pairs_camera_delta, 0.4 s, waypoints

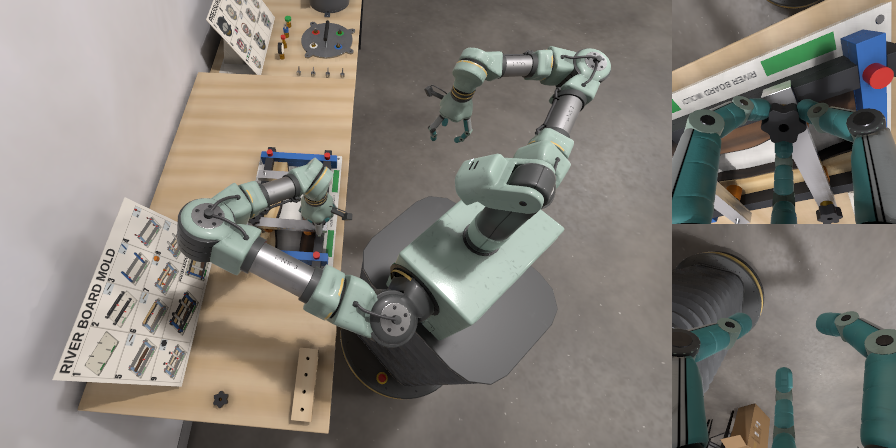R 340 -284 1055, 1 44 90, 91 -37 17, 64, tips 0 -40 147, 35 20 147, -35 20 146. L -49 -4 1003, 1 43 90, 7 90 -43, 28, tips 0 21 146, 19 -11 146, -20 -12 146. Base. Camera 1002, -1 -43 -90

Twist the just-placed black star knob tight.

R: position x=-1 y=+0 z=+0 rotation rx=+0.2 ry=+0.0 rz=-0.8 grip=-1 thumb thumb_x=+0 thumb_y=-1 thumb_z=-1 index index_x=+0 index_y=+0 index_z=+0 middle middle_x=-1 middle_y=+0 middle_z=+0 | L: position x=-1 y=+1 z=+0 rotation rx=-0.9 ry=-17.0 rz=-36.0 grip=+8 thumb thumb_x=+0 thumb_y=+5 thumb_z=+0 index index_x=+4 index_y=-3 index_z=+0 middle middle_x=-4 middle_y=-2 middle_z=+0 | base forward=+0 left=+0 turn_left=+0.0
